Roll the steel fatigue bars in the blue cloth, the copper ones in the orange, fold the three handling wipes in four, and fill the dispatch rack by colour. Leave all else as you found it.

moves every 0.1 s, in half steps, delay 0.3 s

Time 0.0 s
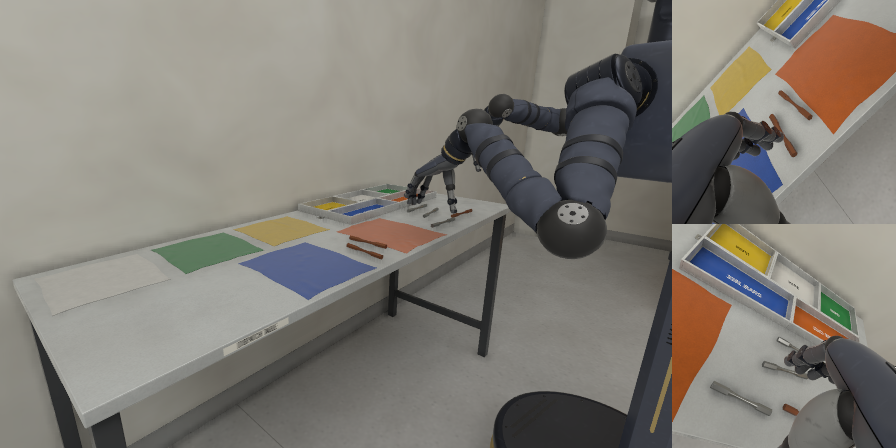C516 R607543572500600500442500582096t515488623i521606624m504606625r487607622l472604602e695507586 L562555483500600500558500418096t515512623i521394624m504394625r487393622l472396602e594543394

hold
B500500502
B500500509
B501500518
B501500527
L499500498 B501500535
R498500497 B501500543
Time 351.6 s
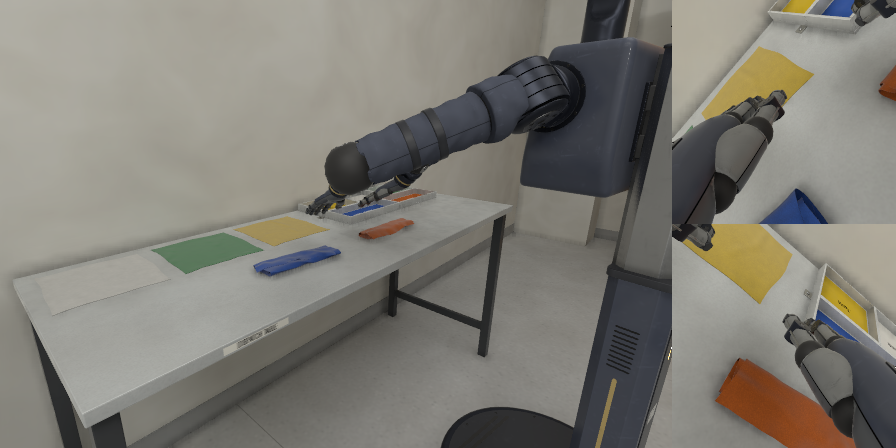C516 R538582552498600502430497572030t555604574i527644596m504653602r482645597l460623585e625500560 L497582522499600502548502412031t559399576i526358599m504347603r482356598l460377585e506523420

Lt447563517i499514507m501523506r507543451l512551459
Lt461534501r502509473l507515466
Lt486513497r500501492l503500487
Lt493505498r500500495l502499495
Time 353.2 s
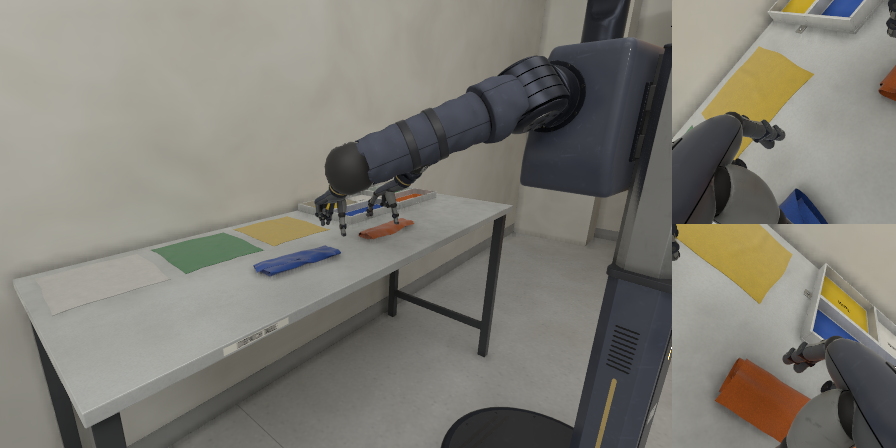C516 R538582552498600502430497572096t518489623i524606624m506607626r490540569l478539561e625500560 L497582522499600502548502412096t515512623i524394624m507394625r490460567l479461559e506523420

R492508506 B546501534
L492508503 B546501535
B539501530
B525501520
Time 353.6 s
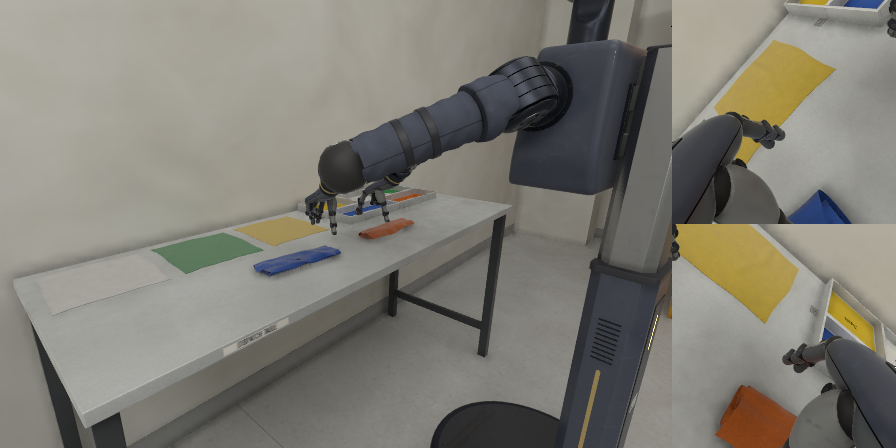C516 R526582555497600502426497568096t515488623i524606624m506607626r490540566l479539560e615500566 L487581522498600502553503415096t515512623i524394624m507394625r490460567l479461559e502523421

L509492496 B512500507
R511492494 B513500499
B527500498
B541500499
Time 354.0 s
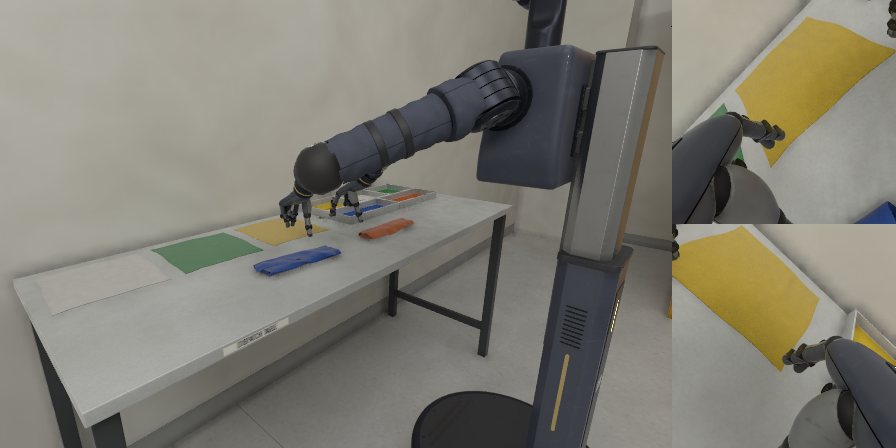C516 R507583558498600501421498562096t515488623i524606624m506607626r490540566l479539560e594500576 L471583522499600501559502419096t515512623i524394624m507394625r490460567l479461559e494523421

B549500500
B549500500
B541500500
B527500500
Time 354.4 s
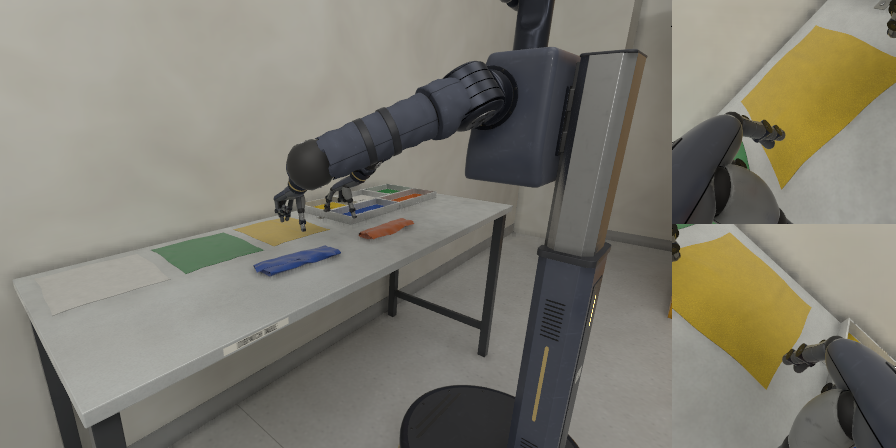C516 R500582567497600502422497562096t515488623i524606624m506607626r490540566l479539560e586500584 L463582531498600502559503419096t515512623i524394624m507394625r490460567l479461559e487523429

B512500501
B511500502
B524500504
B539500506
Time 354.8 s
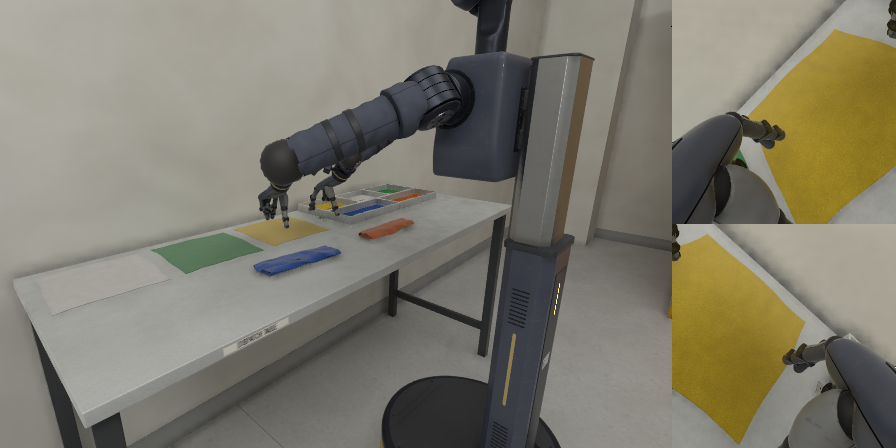C516 R487583579498600501422498562096t515488623i524606624m506607626r490540566l479539560e574500596 L451583544499600501559501419096t515512623i524394624m507394625r490460567l479461559e474523442

B546501508
B545501508
B536500505
B520500502
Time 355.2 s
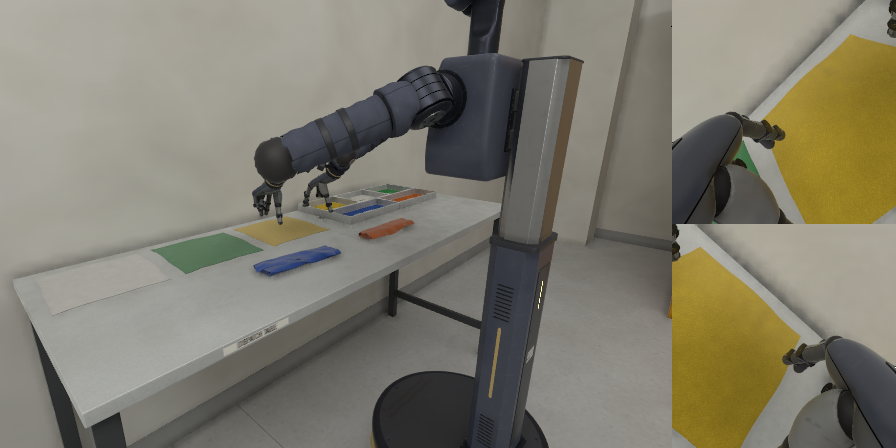C516 R479582584497600502421497561096t515488623i524606624m506607626r490540566l479539560e566500603 L443581548498600502560503420096t515512623i524394624m507394625r490460567l479461559e468523447

hold
hold
hold
hold
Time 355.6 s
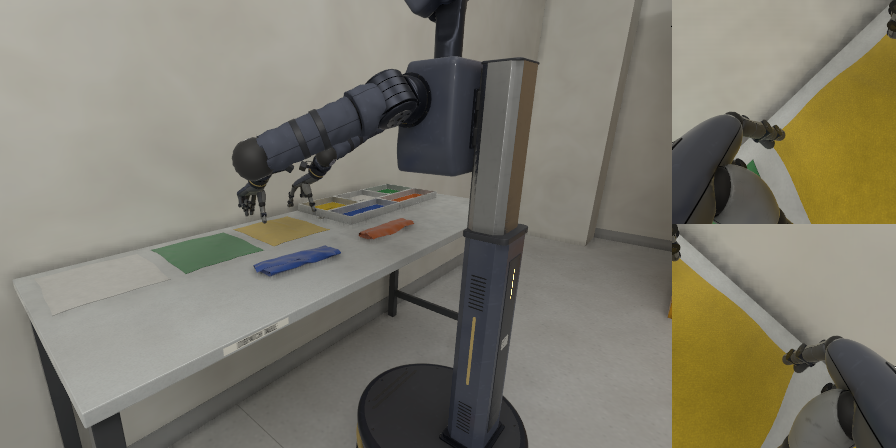C516 R466584593499600500420499560096t515488623i524606624m506607626r490540566l479539560e553500613 L431583557500600501561501421096t515512623i524394624m507394625r490460567l479461559e457523455

hold
hold
hold
hold
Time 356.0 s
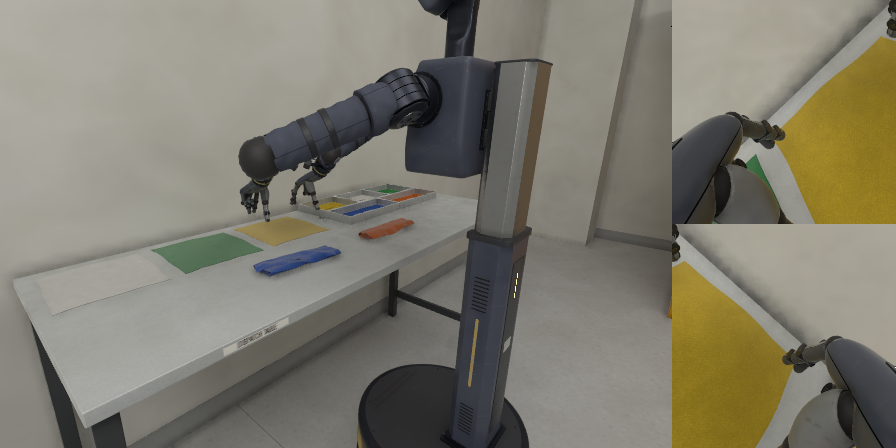C516 R469581590497600502420497560096t515488623i524606624m506607626r490540566l479539560e553500613 L434581554498600502561503421096t515512623i524394624m507394625r490460567l479461559e458523455

hold
hold
R495508504t500508501i500489501m500491499 L498510504t500490501i500508501m500509500
R495514504t500511501i500486501m500488499 L498514504t500486501i500512501m500512500
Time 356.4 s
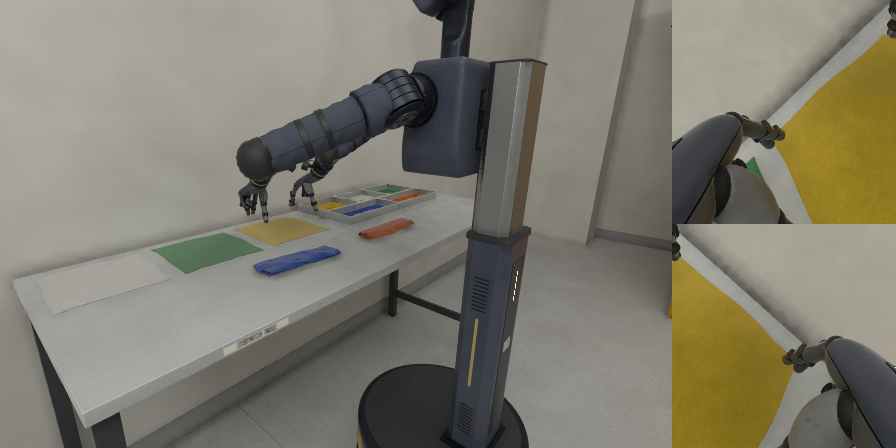C516 R468582591498600501420497560096t515488623i524606624m506607626r490540566l479539560e553500613 L433582555499600502561502421096t515512623i524394624m507394625r490460567l479461559e457523455

R498514501t500512501i500487500m500489500 L500514503t500486501i500513501m500512500
R500514500t500512500i500489500m500487500 L498514501i500512500m500512500
R498518501t500512500i500495500m500487500 L498518501i500512500m500512500
R498520504t500506500i500494500 L497520502t500498498i500504500m500506500
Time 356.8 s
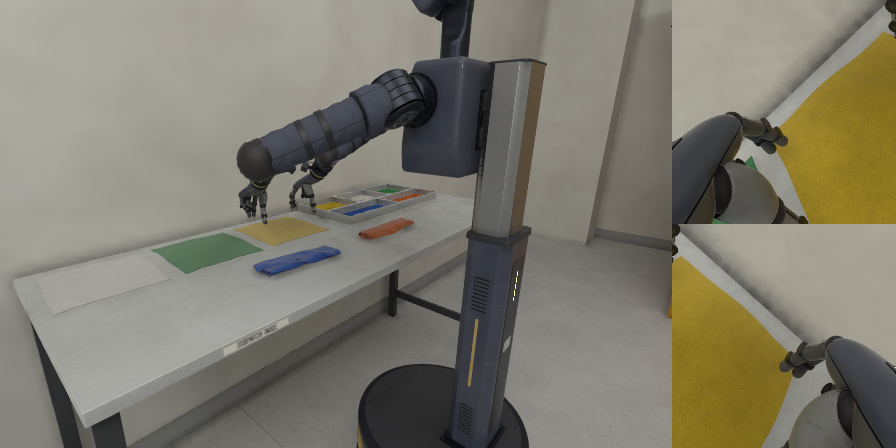C516 R467584592498600501420498560084t515497624i524594626m506597625r490540566l479539560e552501613 L432584556499600502561502421084t515503624i524404625m506403625r490460567l479461559e458524456

R497518502500498500500t500505500i500496500 L498520504t500497500i500505500m500505500
R497518502t500503500i500498500m500499500l500500499 L500520503t500495500m500503500
R498518501t500509500i500496500m500497500r500500498l500500498 L500518503t500495500i500503500
R498516501t500501500i500499500m500499500r499500500l500500499 L498518501500498500500
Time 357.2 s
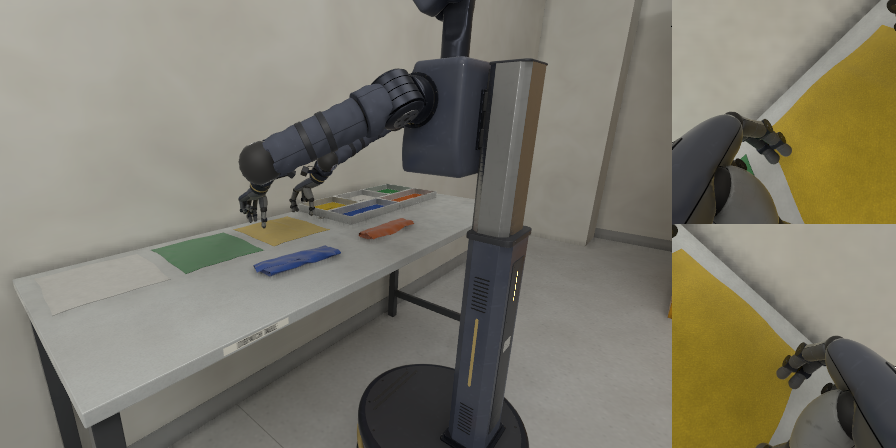C516 R467588592498600501420498560061t515508624i524585625m506584625r490540566l479539560e552504612 L432588556499600502561502421066t515495624i524415626m506415625r490460567l479461559e458525457

R498516501t500506500i500495500m500496500r500500499 L498516501t500499500i500501500m500501500
R498516501t500497500i500501500m500501500r500500501 L500514500t500494500i500504500m500504500r500499498l500500499
R500514500t500498500i500501500l501500501 L500514500t500498500i500501500m500501500r500500499l500501500
R500512500 L500514500i500499500m500499500l500500501
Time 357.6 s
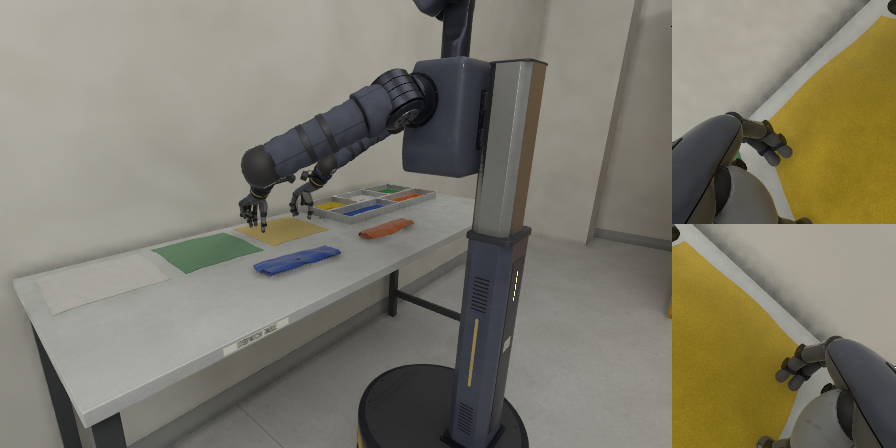C516 R466592592498600501419498559053t515513624i524582625m506582625r490540565l478539559e552507611 L432592556499600502562502421058t515491624i524418626m506417625r490460567l479461559e459527458

R500512500e492502493 L500512500r500500501l500500501
R500512500 L501512502
R500510500 L501512502
R502510499 L500510500
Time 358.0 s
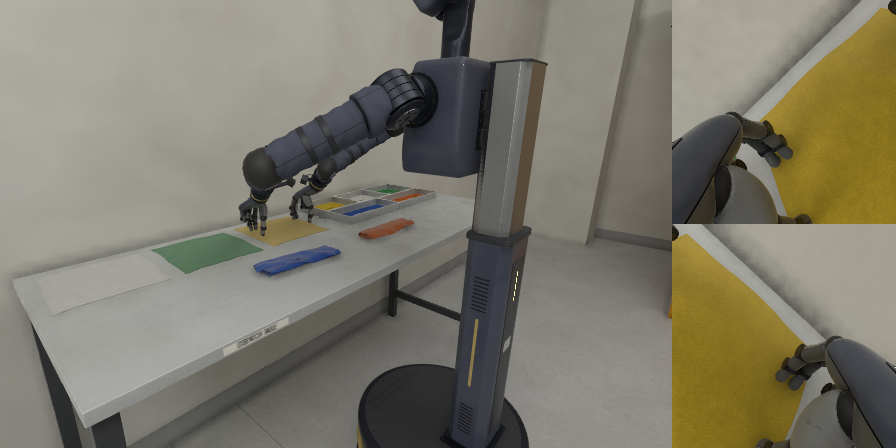C516 R466595592498600501419498559055t515512624i524582625m506582625r490540566l479539560e552509610 L431595556499600502562502421054t515488624i524419626m506418625r490460566l479461560e459529459

R502508499 L500508500
R502506499 L499508498
R500506500
Rt500499500 L499508498
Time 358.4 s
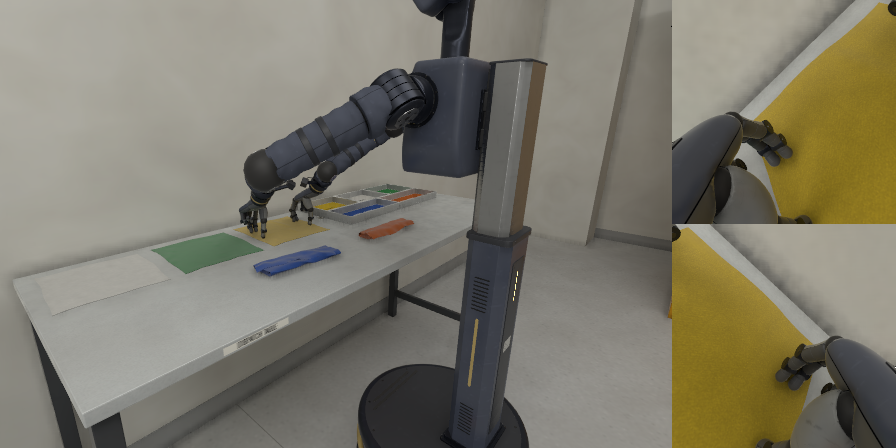C516 R466597592498600501419498559056t515512624i524582625m506582625r490540566l479539560e551510609 L431597557499600502562502421056t515489624i524418626m506418625r490460566l479461560e460530459

hold
R500506500t500499500
Rt500504500i500496500m500496500 Lt500495500i500504500m500504500
Rt500512500i500488500m500488500 L500508497501500502500t500487500i500512500m500512500
Ri500488500 Li500512500m500512500
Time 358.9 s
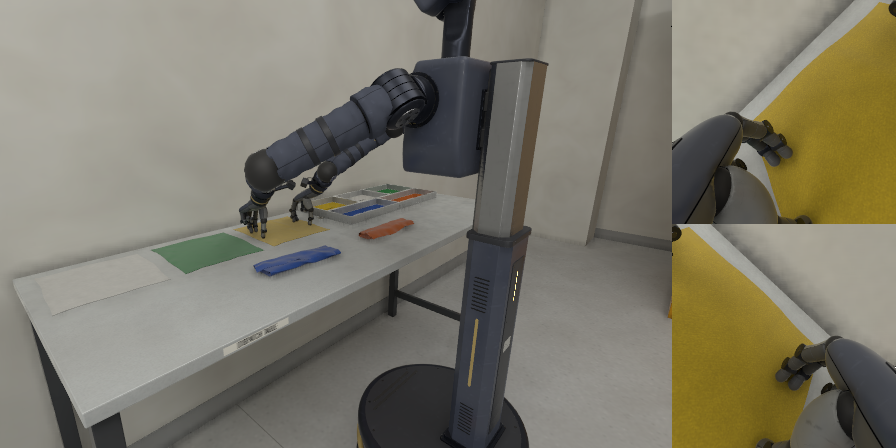C516 R466597592498600501419498559055t515512624i524582625m506582625r490540566l479539560e551510609 L431597557499600502562502421056t515489624i524418626m506418625r490460566l479461560e460530460

Rt501511500i500495500m500490500 Lt500488500i500506500m500507500
Rt501503500i500496500 Lt500497500i500504500m500504500
R500506503503500500500t500502500 L498508501501500502500t500497500
Rt501500500i500498500
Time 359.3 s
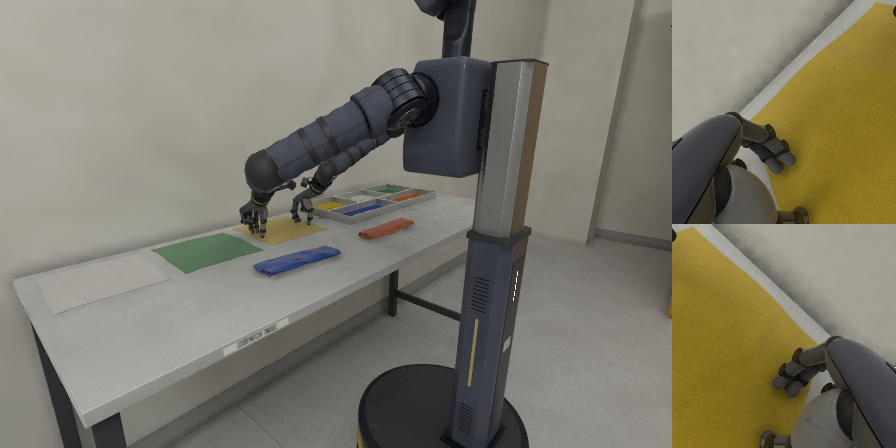C516 R466597592498600501419498559036t514521624i524571625m506572625r490540566l479539560e551510609 L432597556499600502562502421036t515479624i524429626m506429625r490460566l479461560e460530459

R498506501501500502500t500507499i499496499m500497499r500500499l500500499 Lt501491498i499506498m500505498r500500498l500500498
Rt500501500i500499500m501500500r500501500l500499500 Lt501498500i500502500m500501500r500500499l500500499
Rt500507499i500496499m500497499r500500499l500500499 L497510500501500502500i500499500r500500501
Rt500498501i500501501m500501501r500500501l500500501 L499508498m500498501r500500501l501500501
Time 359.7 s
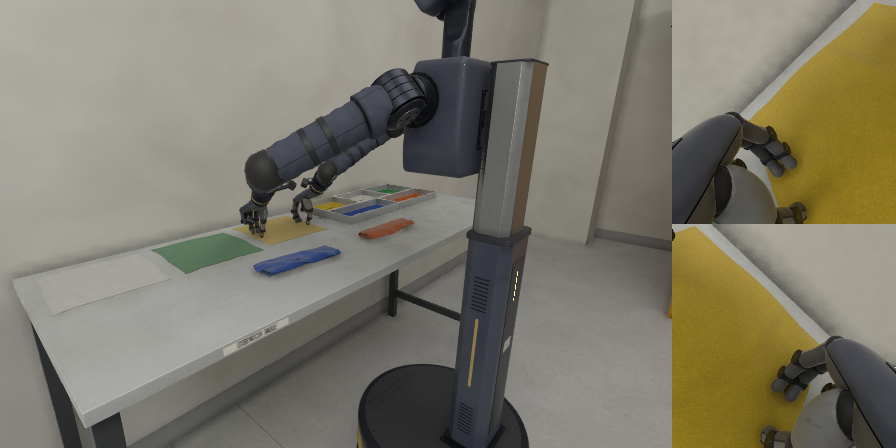C516 R466597592498600502419497559030t515523624i524569625m506568625r490540566l479539560e551510609 L432597557498600502562503421030t514476624i524432626m506431625r490460566l479461560e460530459

Rt500499501i500501500m500501501
Rt500497501m500502501 Lt500503501
Rt500497501
Rl500500499 Lt500504501
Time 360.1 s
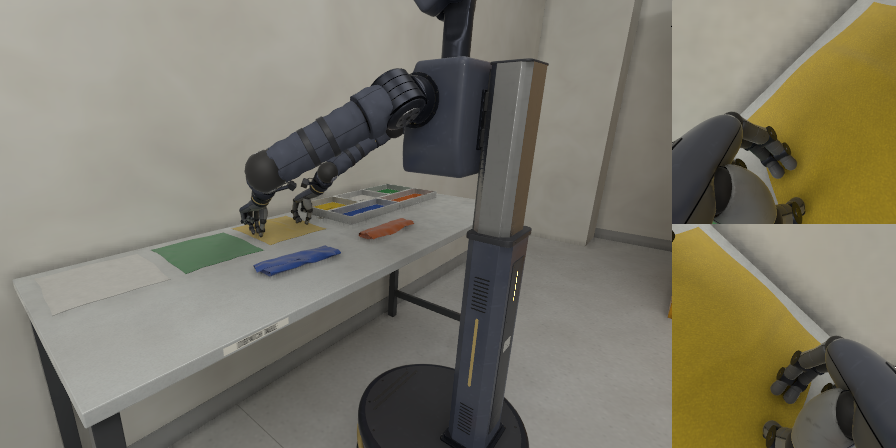C516 R466597592497600502419497559024t515527624i524567625m506567625r490540566l479539560e551510609 L431597557497600503562504421026t515473624i524432625m506432625r490460566l479461559e460530459

R500506503t500493501i500504500m500504500 Lt500508501i500496500m500495500
R496506505t500482500i500512500m500512500 L495508504t501519501i500487500m500487500
R494504509500502500500t500476500i500515501m500515500 L492508509500502500500t501524500i500486500m500486500
R493504510t500477499i500511500m500511500 L490508510t501524499m500490500
R493504510t500484499 L490508510t501517499
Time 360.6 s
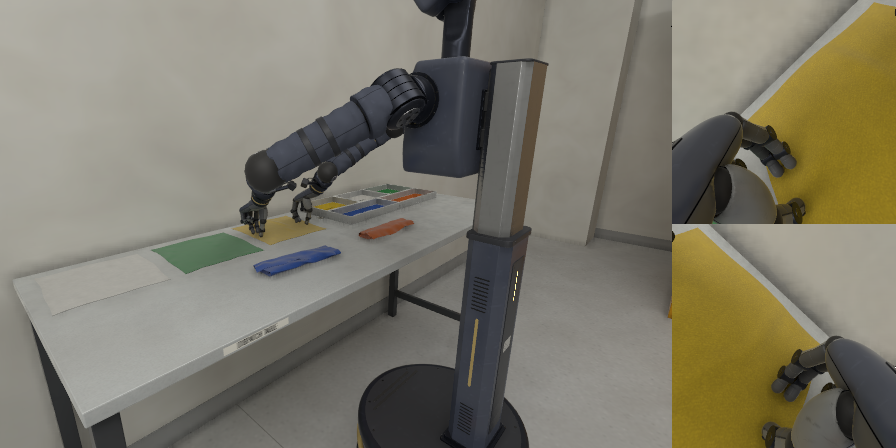C516 R466597592497600502419497559030t515525624i524570625m506570625r490540566l478539559e551510609 L431597557497600503562504421030t515474624i524430625m506429625r490460566l479461560e460530459

R493504508 L492506509500502500500
R495502506502502499500t500498499 L495506506t500504500i500499500
R498502504t499502500 L497506502497500500500t500499500
R500502503499500498500t499505500 L497506500497500500500t499496500
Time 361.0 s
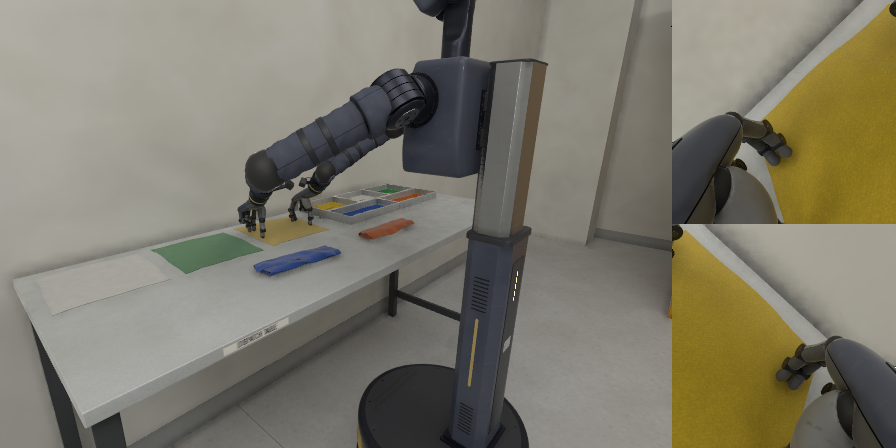C516 R465597594497600501420497560067t516501624i524583625m506583626r490540566l478539559e551511609 L429597560498600503561504421067t516499624i524417625m506417625r490460566l479461560e460530461

R500504503t500507501i500497500m500497499r500500499 L499506498499500498500t499493500
R498506504498500497500t500514501i500493500m500493499r500500497l501500498 L500508500498500497500t499493501i500503500m500503500
Rt501520500i499489499m500490498 L500508500496500498500t500486501i500507500m500507499r500500497l500500498
R498506501499500498500t500519499m500491498r500500497l501501497 Lt500481500i499511499m500511498l500500497
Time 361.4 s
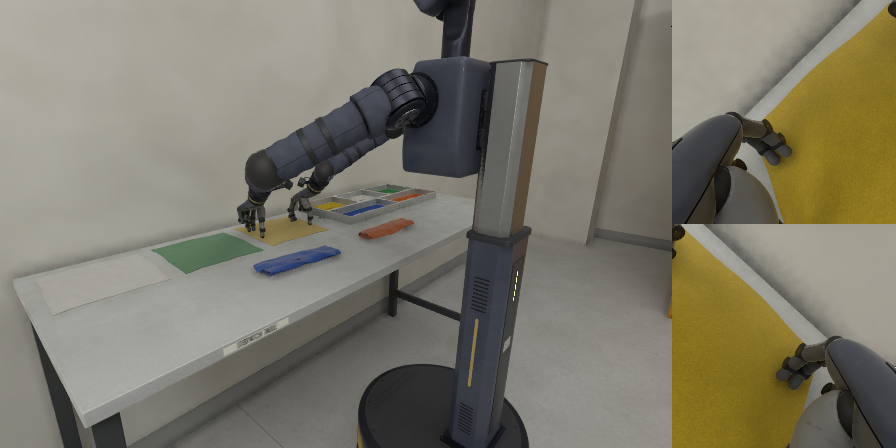C516 R464597595498600501420498560066t515502624i524583625m506583625r490540566l478539559e550511608 L429597560499600502560502420068t516499624i524417625m507417625r490460566l479461560e460530463

R500508500499500498500t500511499i500493499m500493499r500500497 L499510498i499509499r500500497l501500497
Ri500495500m500495501r500500497l501500498 Li500507499m500507499r500500497l501499497
Rt500500501r500500497l500500498 Lt500495499i500505500m500505501r500500497
Rt500498501m500498501r500500497l500500498 Lt500499500r500500497l500500498
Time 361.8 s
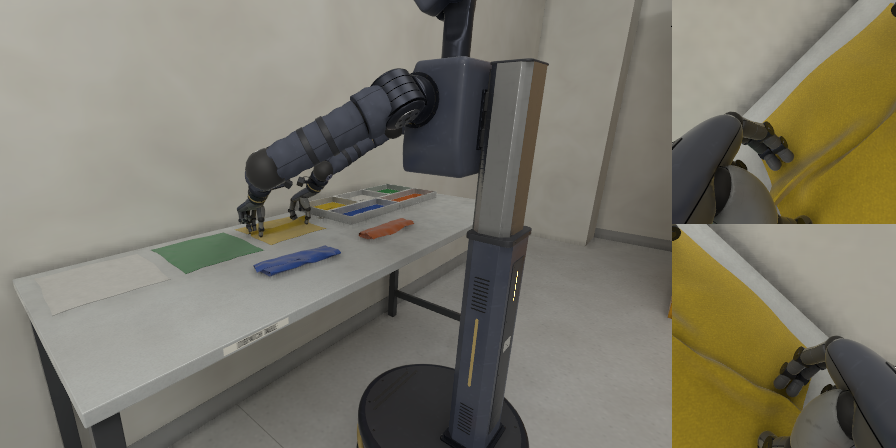C516 R464597595500600500420500560038t516520624i523573624m506573623r490540563l479540557e550511608 L429597560500600500560500420045t515486625i523425625m506425624r490460564l479461557e459530464

Rt500499501i500498501m500498501r500501498 Lm500503501r500500497l500500498
Rr500501500l500501500 Lt500501501i500502501r500499498
Ri501500500m500500501l500500501 Li501500500m500500501r500499500l500499500
Ri501503500m500503500r500500502l501499502 Li501497501m500497501r500500502l500500503
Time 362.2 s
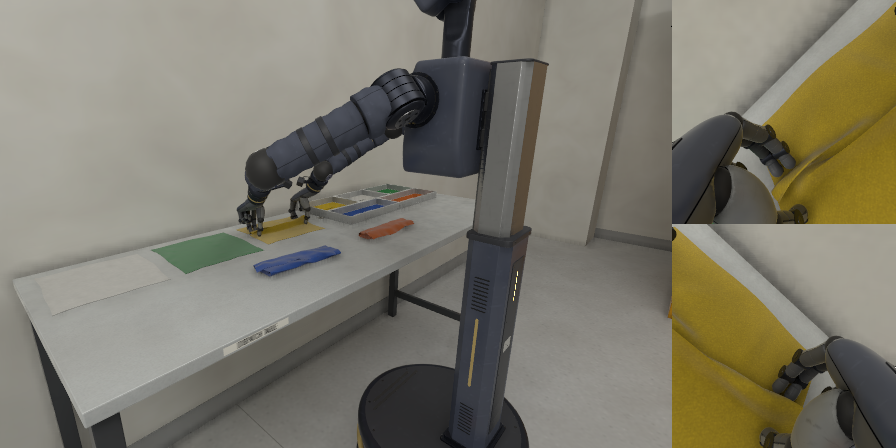C516 R464597595500600500420501560032t515521624i523569625m506569624r490540560l479540554e550511608 L429597560500600500560500420033t515480624i523431625m506431624r490460560l479460555e459530464

Ri501505500m500505500r500498503l501498503 Li501495500m500495500r499500506
Ri500505500m500506500r500498503l500498503 Lm500494500
Ri500504500r500500502l500500502 Li500496500r500500504l500500502
Rt500498500i500503501m500503501r500500502l500500502 Lm500497501r500500502
Ri500502501m500502501 Ll500500502
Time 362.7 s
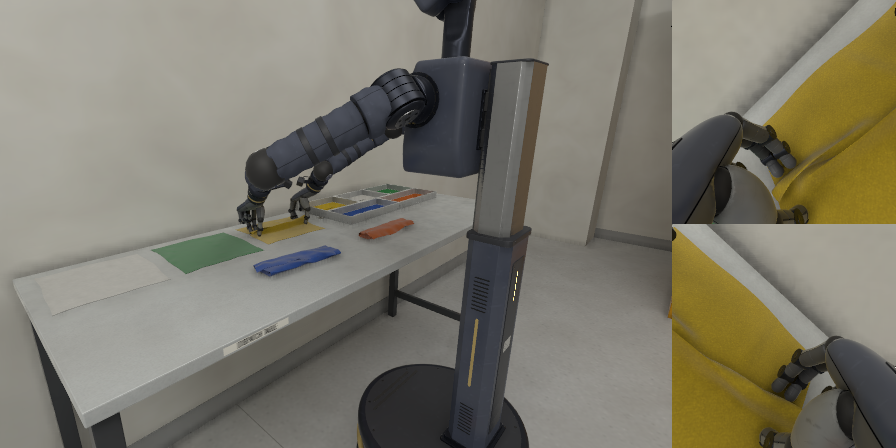C516 R464597595500600500420500560034t515521624i524570625m506570625r491540561l479539556e550511608 L429597560500600500560500420035t515480624i524430625m507430625r490460562l479460556e459530464

Rt499498500i500502501m500502501r499500502 Li500499500
Rl500501501
Li500500501
Rt500499500i500502500r500501501 Li500501500l501501501
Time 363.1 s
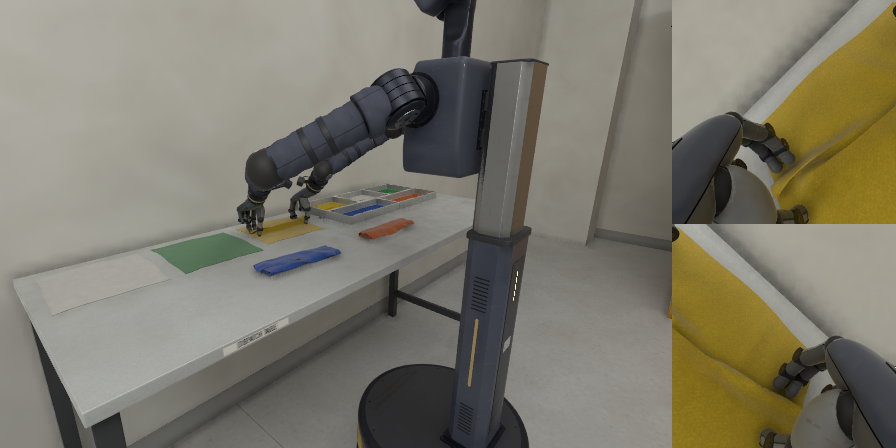C516 R464597595500600500420500560038t515521624i524573625m506573625r491539564l479538559e550511608 L429597560500600500560500420038t515480624i524426625m507426625r490460566l478460558e459530464

Lm499499501
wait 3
Rt500503500i500497500m500497500 Lt500496500i500504500m500504500
Rt500504500i500495500m500495500 Lt500495500m501505500
R500508500500500500500t500504500 L500510497i500504500m501505500
R502506499t500504500i500495500m500495500 L500510497500500500500t500495500i500504500m500505500
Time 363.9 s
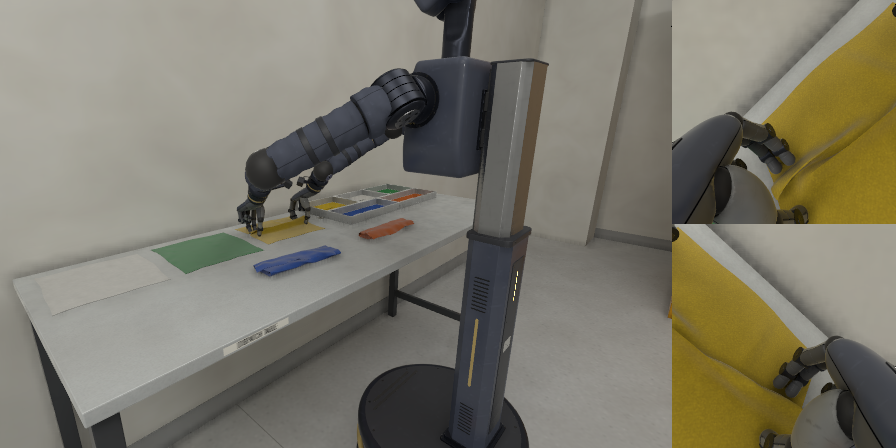C516 R464597595500600500420500560039t515520624i523574625m506574625r490540566l479539560e550511608 L429597560500600500560501420038t515480624i524427625m506426625r490460566l479461560e459530464

R502506499500500500500t500504500i500495500m500495500 Lt500495500i500504500m500505500
R500506500501500502500i500495500m500495500 L500510497501500502500i500504500m500505500
Rt500504500i500495500m500495500 Lt501495500i500504500m500505500
Rt500504500i500495500m500495500 L499510498t501495500i500504500m500505500
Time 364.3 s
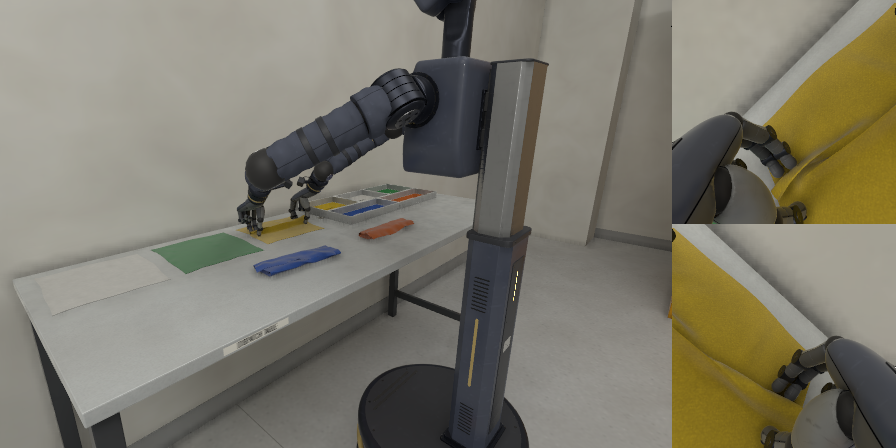C516 R464597595500600500420500560030t515524624i523569625m506568625r490540566l479539560e550511608 L429597560500600500560501420029t514476624i524432625m506432625r490460566l479461560e459530464

Rt500504500i500495500m500495500 Lt501495500i500504500m500505500
R498506501501500502500t500504500i500495500m500495500 L497510500501500502500t501495500i500505500m500505500
Rt500504500i500495500m500495500 Lt500495500i500505500m500505500
Rt500504500i500495500m500495500 L499510498t500495500i500505500m500505500
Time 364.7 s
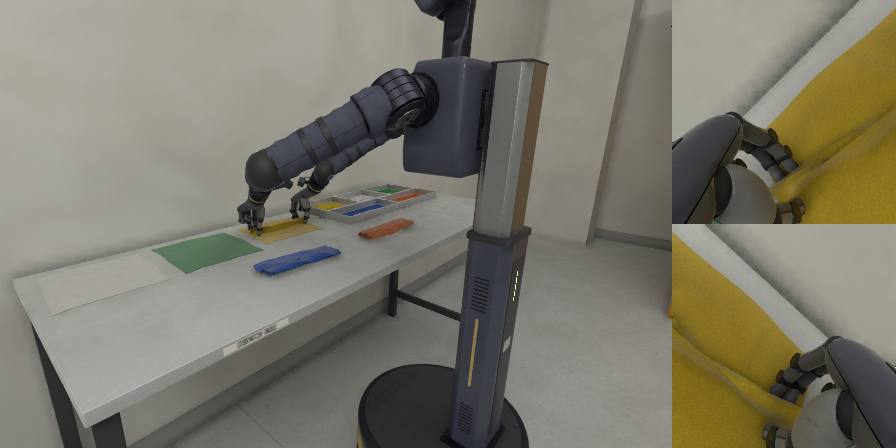C516 R464597595499600501420499560020t515527624i523563625m506562625r490540566l479539560e550511608 L429597560499600501560501420019t514472624i524437625m506438625r490460566l479461560e459530463

R500506503501500502500t500504500i500494500m500495500 L499510498503500500500t500495500i500505500m500505500
Rt500504500i500494500m500495500 Lt500495500i500505500m500506500
Rt500504500i500494499m500495500 Lt500495500i500506500m500506500
Rt500504500i500494499m500495500 Lt500495500i500506500m500506500
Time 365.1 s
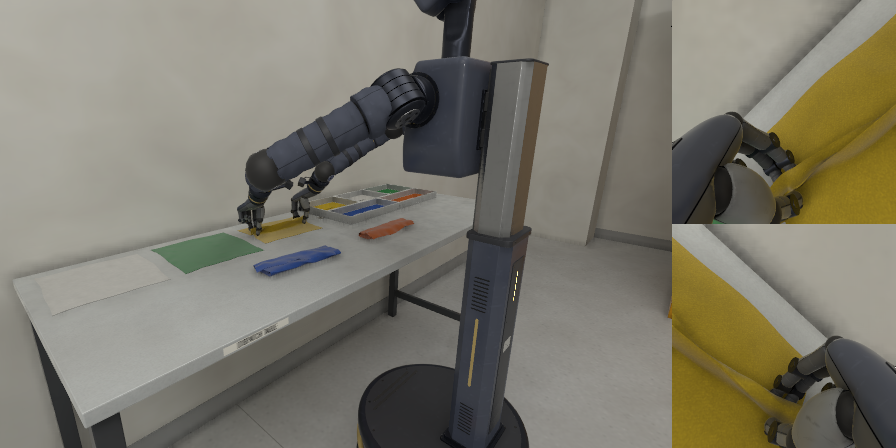C516 R464597595498600501420498560010t515532624i524557626m506556625r490540566l479539560e550511608 L429597560498600502560502420008t515466624i524442626m506444626r490460566l479461560e460530463

Rt500504500i500495499m500495500 L500510497t500498500i499507499m500504499
Rt500505500 Lt501492498i499505498m499505498
Rt501505499i499497499m500497499 Lt501484495i498507497m499508496r500500498l500499498
Rt501513496i498494497m499494496r500500498l500500498 Lt502478492i497510496m498511494r500500497l500500497
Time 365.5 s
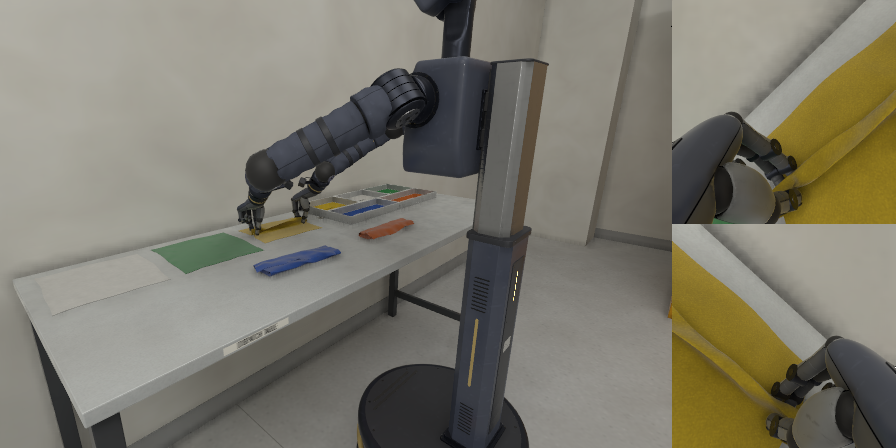C516 R464597595497600501420497560000t515535624i524551626m506551626r490540566l479539560e551511608 L429597560498600503560504420002t515464625i525447626m507449627r490460566l479461560e460530463

Rt502519493i496491496m499490494r500500497 Lt502477492m499512494l501500497
R500506500t502521493i496490496l501500497 Li496511496m499512494r500500497l501500497
R500502500m498489494r500500497 L500506497r500500497
R502496499r500500497l501501498 L500500497l500500498
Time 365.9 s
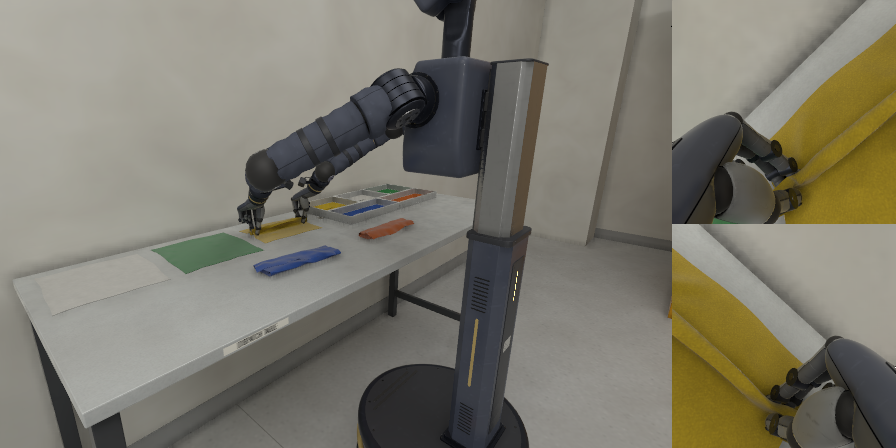C516 R464597595497600502420497560000t515535625i524549625m507550626r490540566l479539559e551511608 L429597560498600503560504420000t515464625i525448626m506449627r490460564l479461558e460530462

R502490499l501500498 L500492497r500500497l500500498
R500482500r500500497l500500498 L500484497l500499498
R502478499501500502500l500500498 L500480497r500499497l500499498
R503478498r500501497l500500498e498480504 L502480499l500499498e494486495
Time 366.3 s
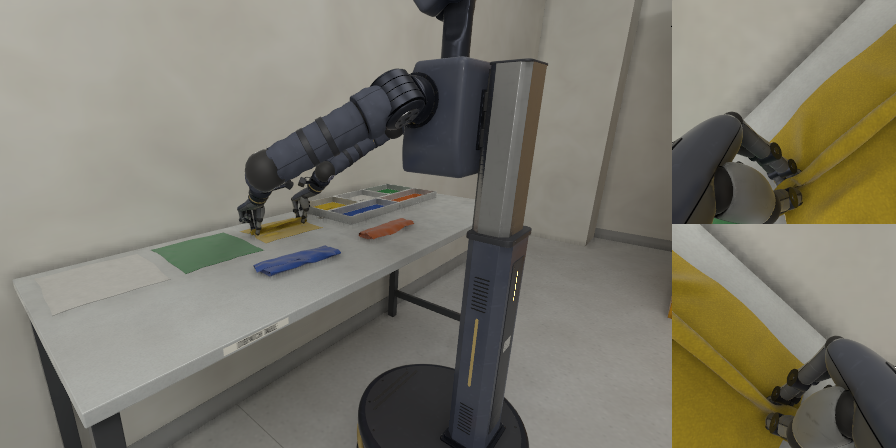C516 R464597595498600501420497560000t515536625i523549625m509550626r490540562l479540556e551511609 L429597560498600503560504420000t515464625i524448626m509449627r490460561l479461555e460530462

R502482499l500501498 L502480499r500499498
R500482500r500501498l500501498 L500480500r500499498l500499499
R502484499r500501498 L502484499
R502486499l500501499 L502486499r499499499
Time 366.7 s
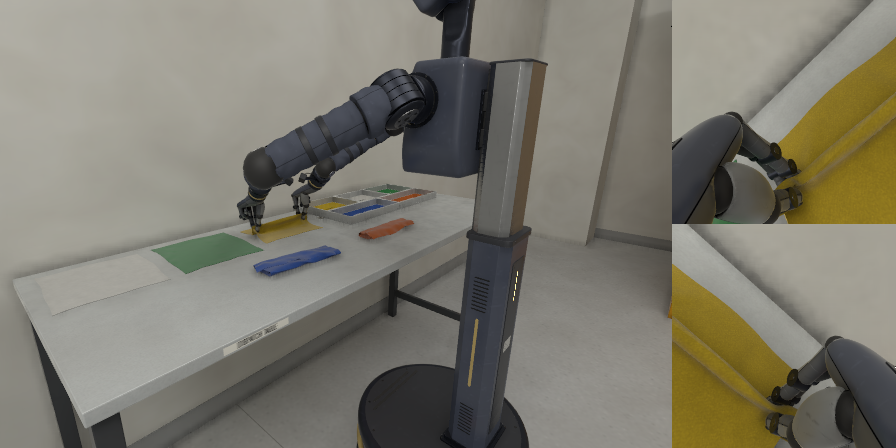C516 R465593594497600502420496560000t515536625i523549625m509550626r490540559l479540554e551508610 L429593560498600503560504420000t515464626i524449626m509449627r490459558l479460552e459528461

Rr499501499l500501499 Lr499498499
R500498500r499502499
hold
hold
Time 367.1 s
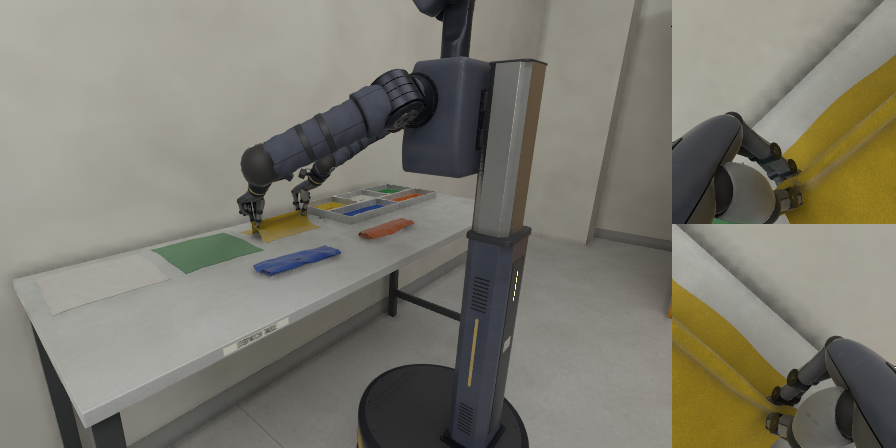C516 R465589594497600502420496560000t515536625i523549625m508550626r490541557l478541552e551505611 L429590559498600503560503420000t515464626i524449626m509449627r490458556l478459551e458527460

hold
hold
R500490500 L502490499
R500482500500498500500 L500480497500498500500
R498476501 L500474497
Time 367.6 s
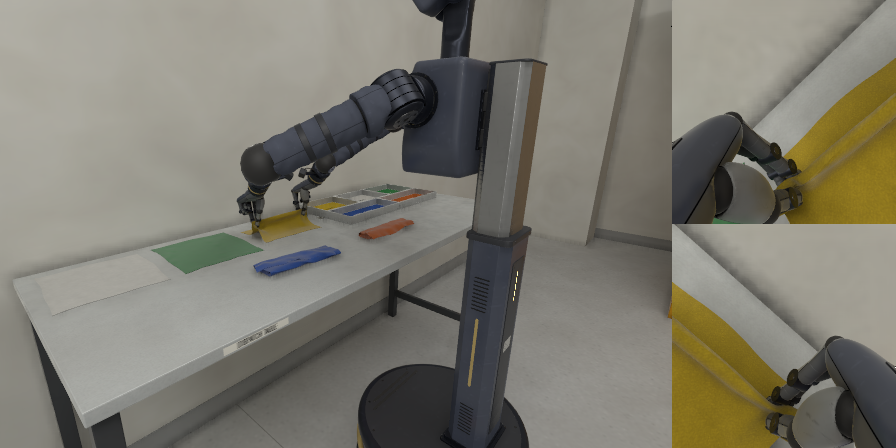C516 R465589594497600502420496560000t515536625i523549625m508550626r490543556l478542551e551505611 L429589559498600503560503420000t515464626i524449626m509449627r490457556l478459551e458527460

R498474501500498500500 L502472496500498500500
R498470501500496500500 L502470496500496500500
R500468500 L503470498
R498468501500496500500 L503470498498496501500
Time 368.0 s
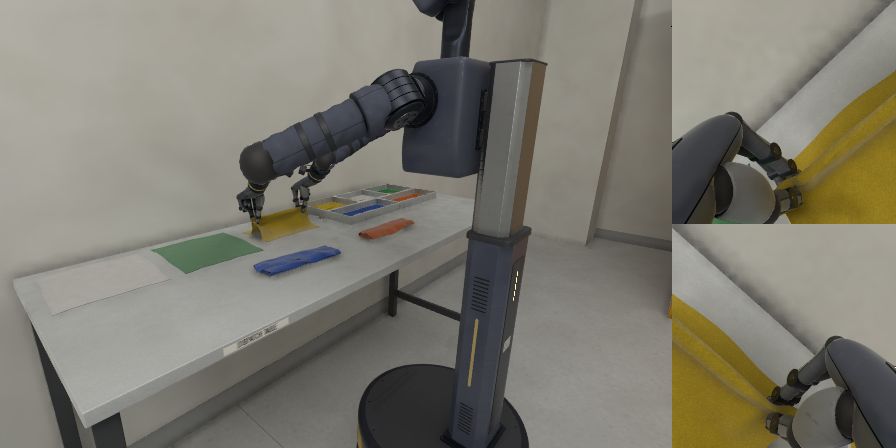C516 R464586594497600502420496559000t515536625i523549625m508550626r490543556l478542551e552503612 L429586559498600503561504421000t515464626i524449626m509449627r490457556l478459551e458525459

R497470502500496500500e500472503 L504468495500496500500
R497472500499496498500e498474501 L502470493500496500500
R497474500500494500500 L502474493500494500500
R494474502500492500500 L504476492500492500500
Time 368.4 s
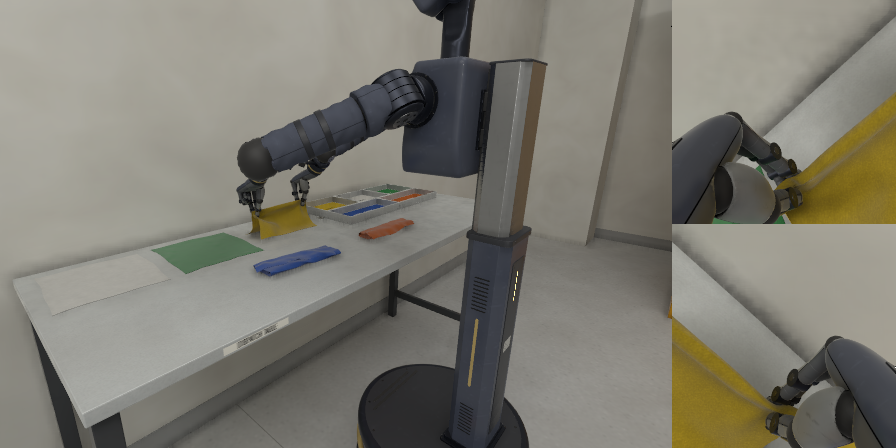C516 R464579595497600502418496557000t515536625i523549625m508550626r490543556l478542551e553499613 L430579558498600503563504423000t515464626i524449626m509449627r490457556l478459551e457523458

R490474503500488500500 L506476491500488500500
R485476503500484500500 L506476488500486500500
R482476506500482500500 L507476485500482500500
R479478505500480500500 L508476484500480500500
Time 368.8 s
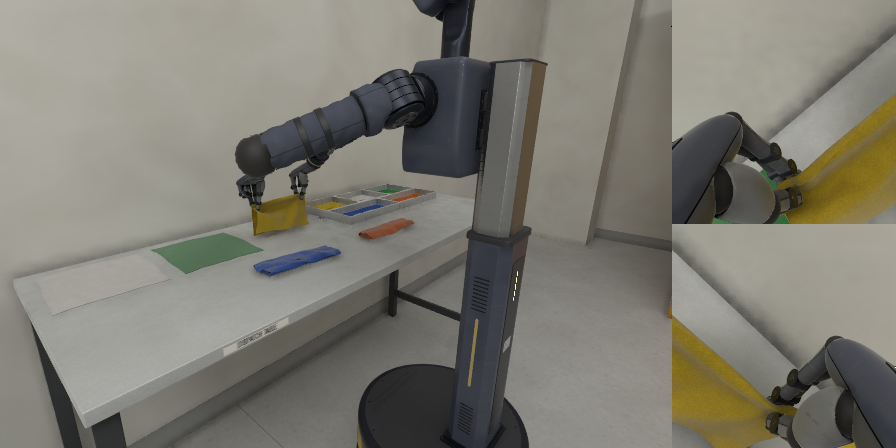C516 R463573595497600502416496554000t515536625i523549625m508550626r490543556l478542551e553495614 L431573557497600503567504426000t515464626i524449626m509449627r490457556l478459551e456521457

R479480505500478500500 L510480483500478500500
R480484503500478500500 L511486484497478500500
R480490503500480500500 L510492487497480500500e498496504
R480496503500480500500 L510494490500482500500e498496504
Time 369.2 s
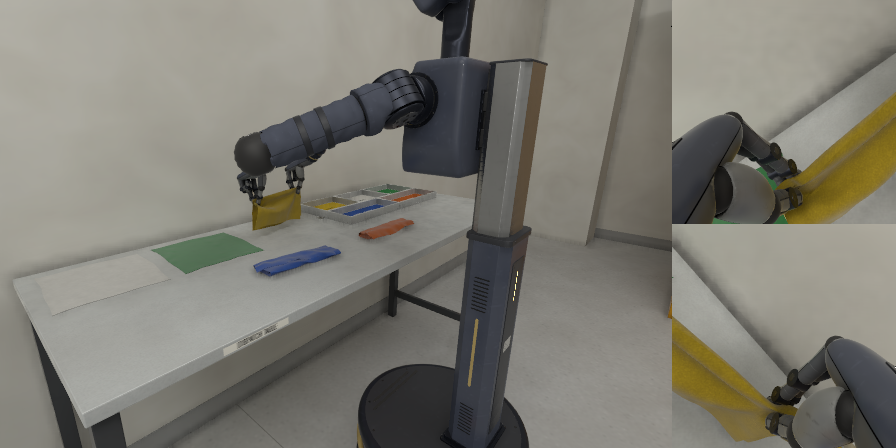C516 R459568596497600501409497542000t515536625i523549625m508550626r490543556l478542551e553492614 L432568554497600503576504435000t515464626i524449626m509449627r490457556l478459551e456520455

R478500501500480500500 L512498489500480500500
R480500500500480500500 L512500489500480500500
R479498498498480501500 L513502490500480500500
R479498498500480503500 L513500490498480501500
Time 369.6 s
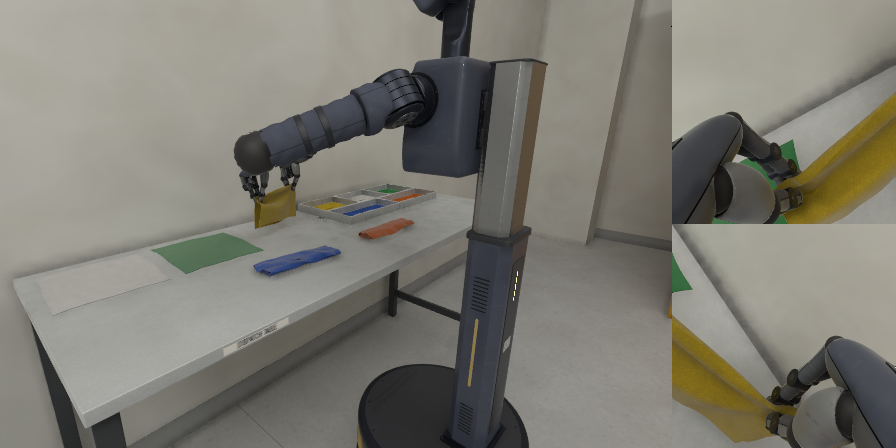C516 R455566596497600501404497527000t515536625i523549625m508550626r490543556l478542551e552492613 L434566551497600502585504447000t515464626i524449626m509449627r490457556l478459551e456520455

R479500498500480500500 L513500490497480500500
R479500498500480500500 L511500492499480498500
R479500498500480500500 L511500492500480500500
R478500497501482502500 L511500492500482500500
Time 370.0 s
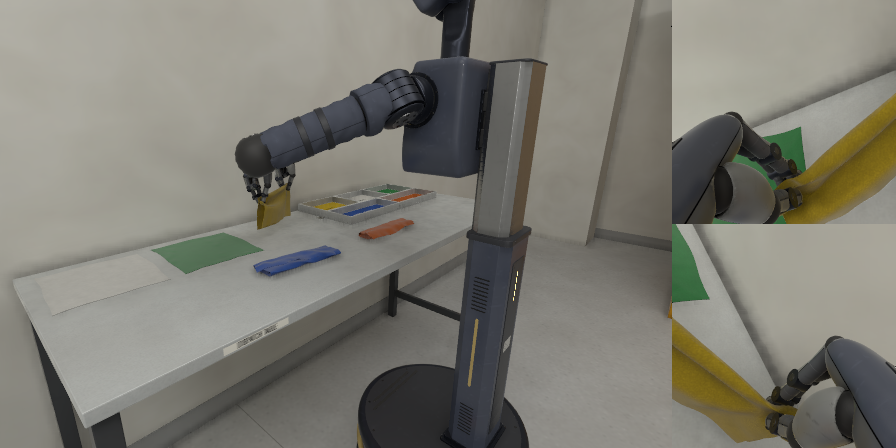C516 R450566596497600500401497512000t515536625i523549625m508550626r490543556l478542551e551495611 L437566548496600501592504461000t514464625i524449626m509449627r490457556l478459551e456521457

R479500495501482502500 L510500493500482500500
R480500497500482500500 L510500493500482500500
R482500499500484500500 L511500494500484500500
R486500498500488500500 L509500496500488500500
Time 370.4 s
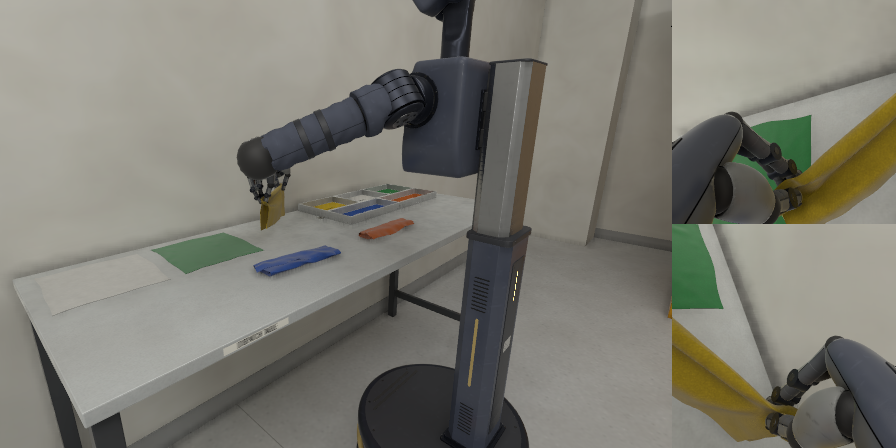C516 R445566595497600500400497498000t515536625i523549625m508550626r490543556l478542551e548499608 L439566547496600501597504475000t514464625i524449626m509449627r490457556l478459551e457523459

R489498498501490502500 L506500495500490500500
hold
R498500501500498500500 L502500499498498501500
hold
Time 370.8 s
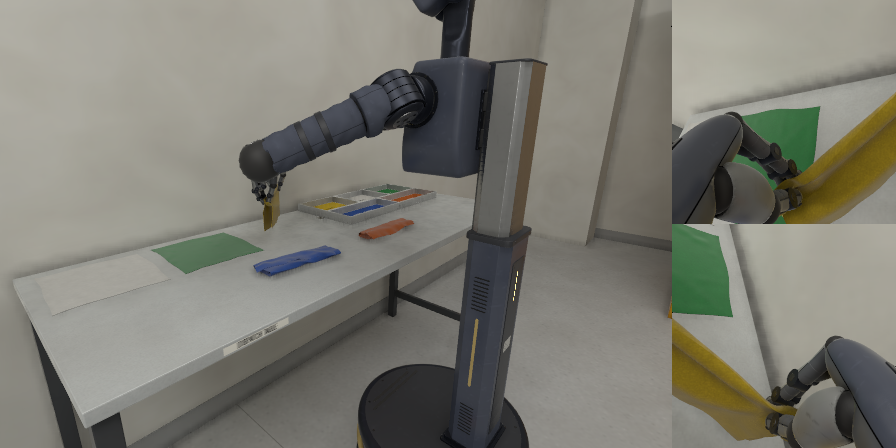C516 R441566595497600499401497486000t515536625i523549625m508550626r490543556l478542551e544503603 L441566545496600501599504487000t514464625i524449626m509449627r490457556l478459551e457525461

hold
hold
hold
hold
